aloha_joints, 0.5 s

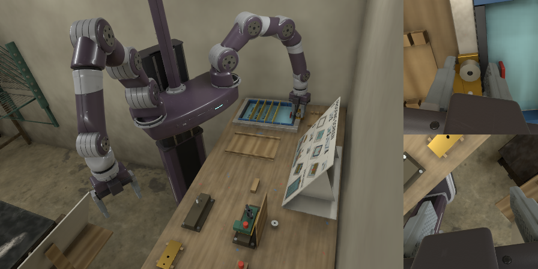R joints 43 24 7 115 0 34 -43, 322 -432 297, 0 0 -100, 0 -100 0, 94. L joints 75 49 46 68 1 19 -153, 160 563 50, 0 -2 -100, -97 -22 0, 38. Torso joints 892. Base. Camera 956 -471 904, -71 39 -59, 57 81 -15
[1.312, 0.856, 0.795, 1.183, 0.015, 0.325, -2.673, 0.41, 0.751, 0.425, 0.129, 2.000, -0.001, 0.588, -0.750, 1.00, 0.892, 0.000, 0.000, 0.000]

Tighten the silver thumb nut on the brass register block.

[1.316, 0.858, 0.787, 1.201, 0.054, 0.305, -1.875, 0.41, 0.751, 0.425, 0.129, 2.000, -0.001, 0.589, -0.750, 1.00, 0.892, 0.000, 0.000, 0.000]
